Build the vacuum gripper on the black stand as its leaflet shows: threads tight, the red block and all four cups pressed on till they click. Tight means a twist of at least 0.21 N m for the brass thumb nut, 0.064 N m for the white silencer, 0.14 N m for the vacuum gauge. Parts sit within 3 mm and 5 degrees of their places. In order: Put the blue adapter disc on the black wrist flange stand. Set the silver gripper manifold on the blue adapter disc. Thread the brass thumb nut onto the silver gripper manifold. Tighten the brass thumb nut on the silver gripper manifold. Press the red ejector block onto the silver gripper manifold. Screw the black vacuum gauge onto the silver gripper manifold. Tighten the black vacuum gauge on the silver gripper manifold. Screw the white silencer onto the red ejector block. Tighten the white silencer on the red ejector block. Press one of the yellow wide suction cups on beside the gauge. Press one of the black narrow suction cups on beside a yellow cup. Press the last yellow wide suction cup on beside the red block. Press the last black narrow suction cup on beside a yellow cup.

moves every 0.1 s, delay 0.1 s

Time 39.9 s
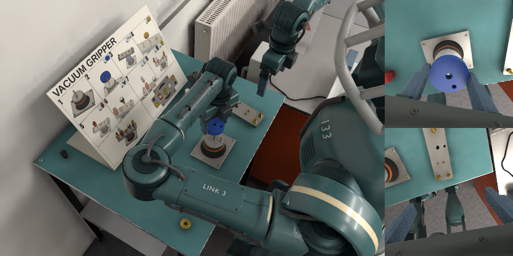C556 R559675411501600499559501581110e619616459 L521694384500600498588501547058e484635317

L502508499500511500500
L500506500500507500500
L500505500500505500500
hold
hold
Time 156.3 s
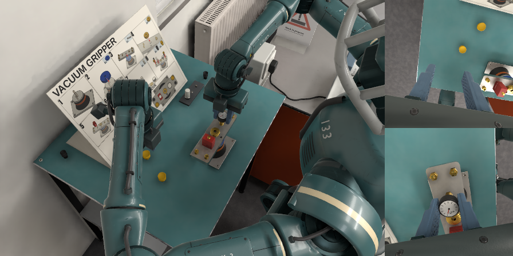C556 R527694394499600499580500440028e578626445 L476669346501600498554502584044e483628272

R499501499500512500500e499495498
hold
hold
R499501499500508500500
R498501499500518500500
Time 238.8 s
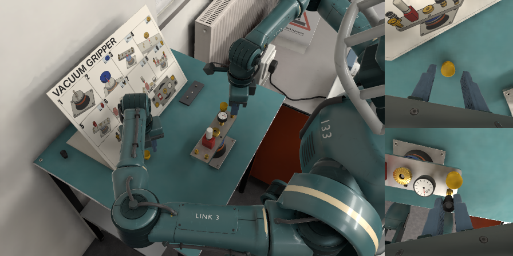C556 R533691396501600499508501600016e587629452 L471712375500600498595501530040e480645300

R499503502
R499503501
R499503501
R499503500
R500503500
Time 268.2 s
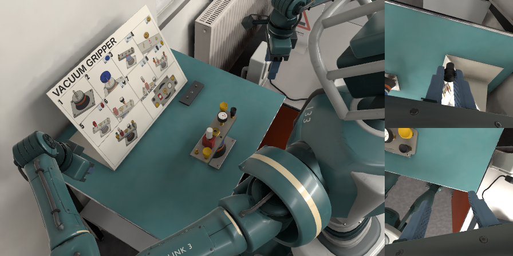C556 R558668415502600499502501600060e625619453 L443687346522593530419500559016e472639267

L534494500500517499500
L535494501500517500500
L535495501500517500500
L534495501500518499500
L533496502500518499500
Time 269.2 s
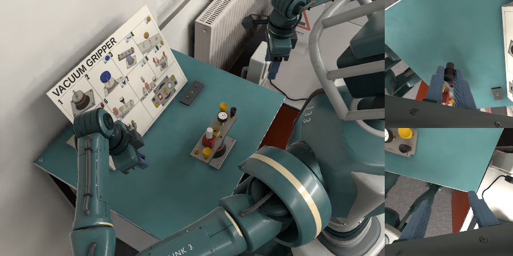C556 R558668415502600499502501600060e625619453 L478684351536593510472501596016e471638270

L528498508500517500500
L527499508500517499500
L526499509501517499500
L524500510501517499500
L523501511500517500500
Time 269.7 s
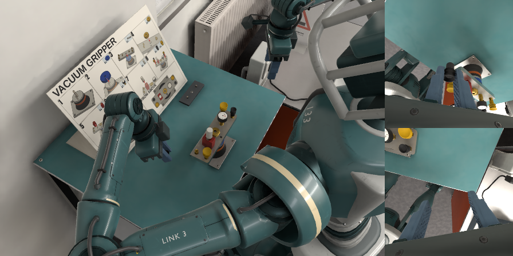C556 R558668415502600499502501600060e625619453 L491684355538592499501500600016e467637280

L522501511500517500500
L520501511500517500500
L520501512500517500500
L519502512500516500500
L518502511500515499500
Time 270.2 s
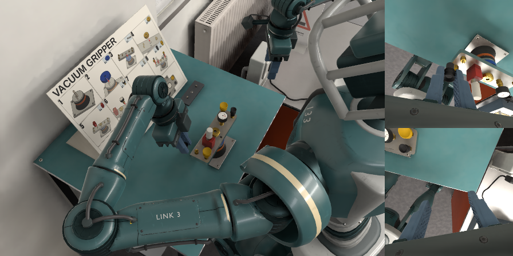C556 R558668415502600499502501600060e625619453 L503684362536593487533501594016e463637295

L515503510500513499500e498496524
L512506508500509500500e499499520
L508508506500505500500e499504512
L505510504e500504507
L502510503
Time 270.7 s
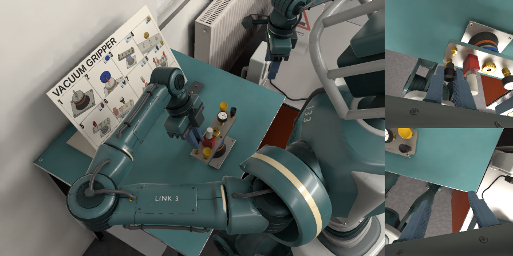C556 R558668415502600499502501600060e625619453 L509688366534592481547501588016e462638305

L501510502
L500508501
L500506500
L500504500
hold
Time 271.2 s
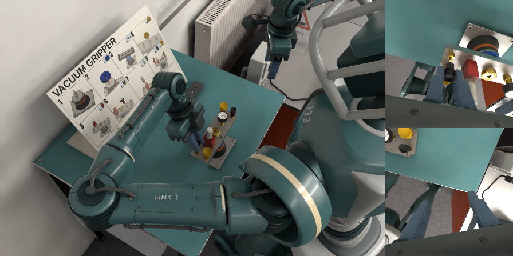C556 R558668415501600499502501600060e625619453 L509692367534592481546501589016e462639305

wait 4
L499500500
hold
hold
hold
L500501500
L499502501
L499502501
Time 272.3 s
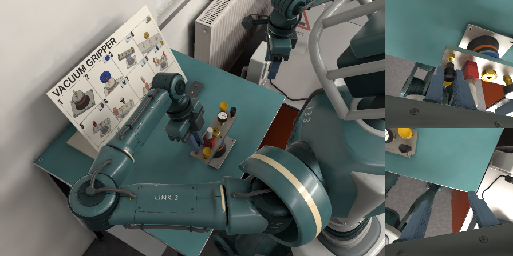C556 R558668415501600499502501600060e625619453 L508692367534592482546501589016e462640305

L500502500
L500502500
L500502500
hold
hold
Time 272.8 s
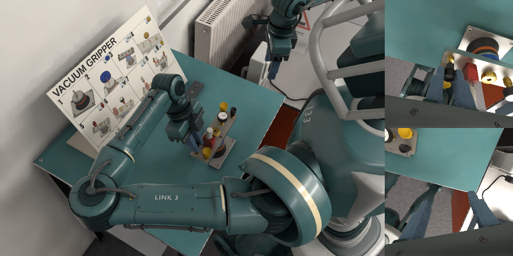C556 R558668415501600499502501600060e625619453 L508693367534592482546501589016e462640305

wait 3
L500501500
L500502500
L500503500
L500503500
hold
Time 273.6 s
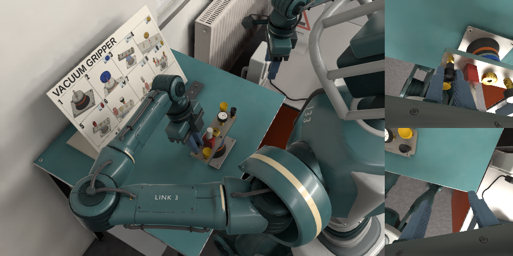C556 R558668415501600499502501600060e625619453 L508694367534592481546501589016e462640305

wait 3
L499501500
hold
L499503500
L500504500
L500504500
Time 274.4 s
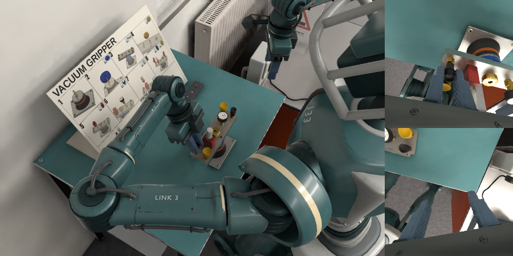C556 R558668415501600499502501600060e625619453 L508695367534592481546501589016e462641305

L500503500
L500503500
L500504500
L500505500
hold
L500506500
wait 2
L500505500
L500504500
L499502500
L499500500
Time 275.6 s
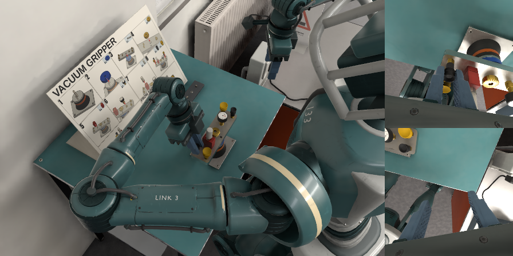C556 R558668415501600499502501600060e625619453 L509696367534592481546501589016e462641305

L499498500
hold
L499497501
hold
L499498500
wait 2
L499498500
L499497500
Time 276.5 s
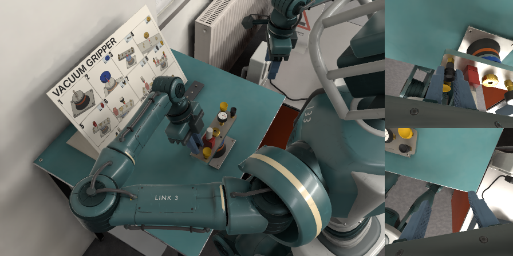C556 R558668415501600499502501600060e625619453 L508695367534592481546501589016e462641305

L499495500
L499494500
L499494500
L500496500
hold
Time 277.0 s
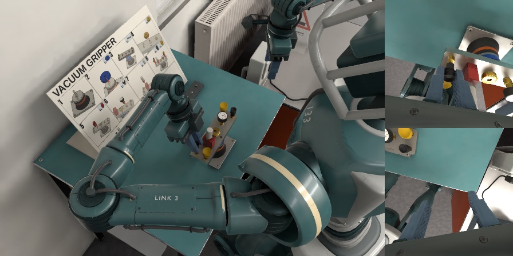C556 R558668415501600499502501600060e625619453 L508692367534592482546501589016e462640305

hold
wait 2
L501501500
L501503500
L501503500
L500503500
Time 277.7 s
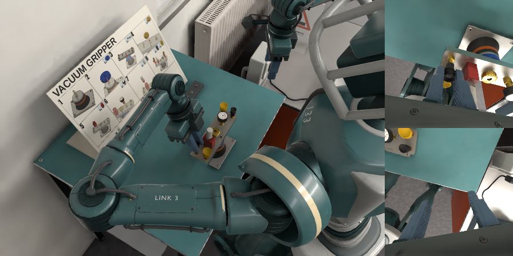C556 R558668415502600499502501600060e625619453 L508693367534592482546501589016e462640305

L500503500
hold
L500502501
hold
hold
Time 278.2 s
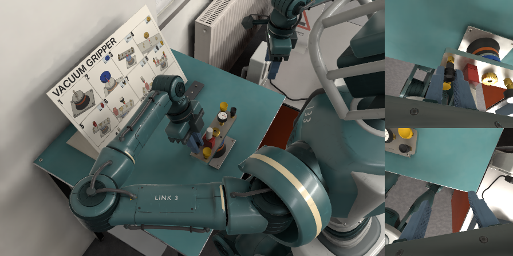C556 R558668415501600499502501600060e625619453 L508694367534592481546501589016e462641305

hold
L500501500
L500502500
L500503500
L500504501
L500504501
L500503500
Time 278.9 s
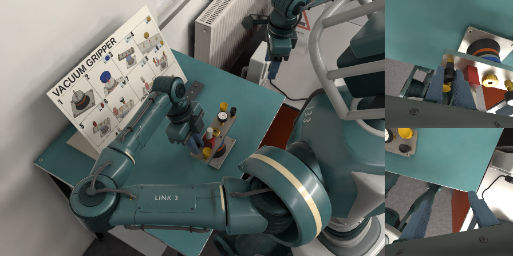C556 R558668415501600499502501600060e625619453 L508695367534592481546501589016e462641306

L500504500
L500505501
hold
L500506500
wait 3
L500504501
L500503501
L500501501
L500500500
L500499500
hold
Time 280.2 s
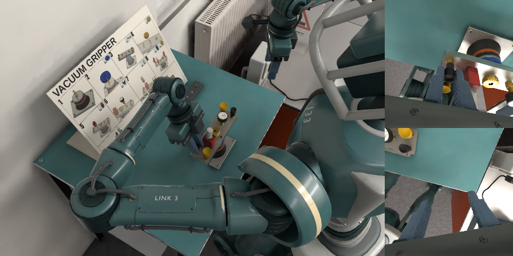C556 R558668415502600499502501600060e625619453 L509696367534592481546501589016e462642305

L500498500
hold
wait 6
L500499500
L500502500500501500514
L500502500500500500508e500496501
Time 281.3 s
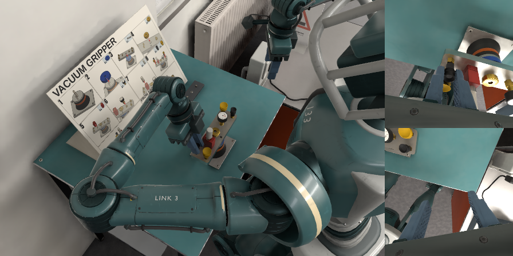C556 R558668415501600499502501600060e625619453 L509695367534592482547500588016e462642305

L500501500500500500500e500498500
Le500499500
hold
L499498501
L498495501
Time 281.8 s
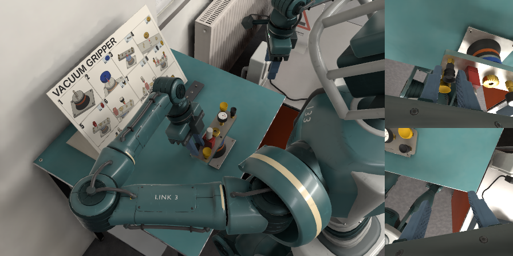C556 R558668415501600499502501600060e625619453 L508695367534592482547500588024e462641305

L497490502
L495486502500500500540
L494485502500500500540
L492484502500500500540
L488483501
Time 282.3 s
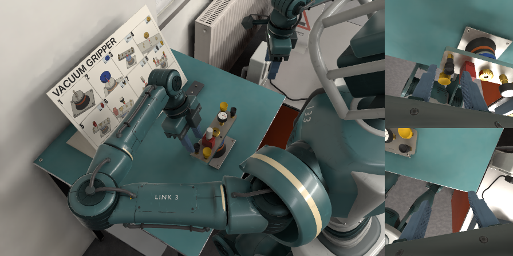C556 R558668415502600499502501600060e625619453 L506688368534592482547500588048e462638305

L484484500
L480485499
L475485498
L472486497
L473487497
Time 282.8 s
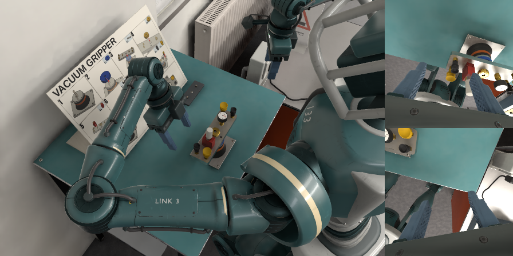C556 R558668415501600499502501600060e625619453 L494680367534592482547500588070e462636302

L474487497
L477488497
L483491498
L490495499e500496499
L495497500e501495499
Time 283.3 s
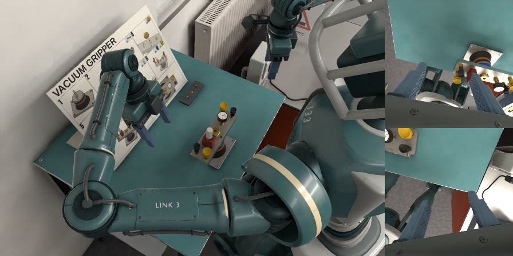C556 R558667415501600499502501600060e625619453 L483674366534592482547500588070e463634300

hold
L500500500
hold
L501501499
L504502500500499502500
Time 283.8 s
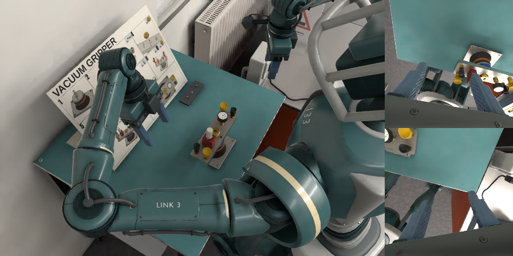C556 R558667415501600499502501600060e625620452 L483674366534592482547500588070e463633300

L509504500501498504500
L517506501503496508500
L524508501504493511500
L529509500505492513500
L531510500505492514500
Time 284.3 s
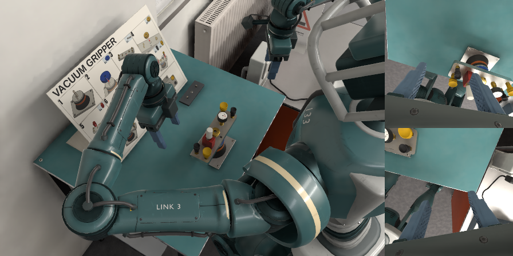C556 R558668415502600499502501600060e625620452 L493677366520597489538503592070e463633298

L530511500505492513500
L527511501505493511500
L521511502504495508500
L515512503502497505500
L509513503
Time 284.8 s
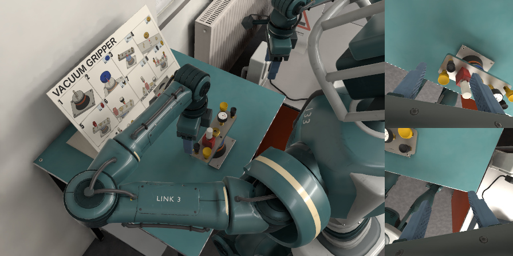C556 R558668415502600499502501600060e625620452 L505683367502600498527502596070e463632305

L505512502e500502506
L502511500e500501501
L501510500
L500508500
L500505500
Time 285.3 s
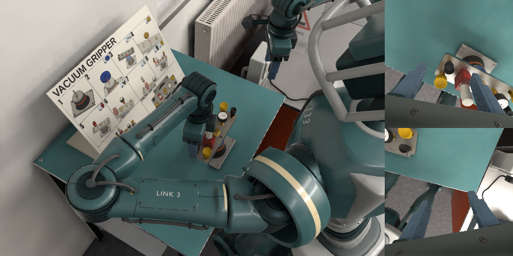C556 R558668415502600499502501600060e625620452 L507689367502600498527502596070e463633307

hold
hold
L500500500
hold
L500500500500500500492
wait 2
L500500500500500500492
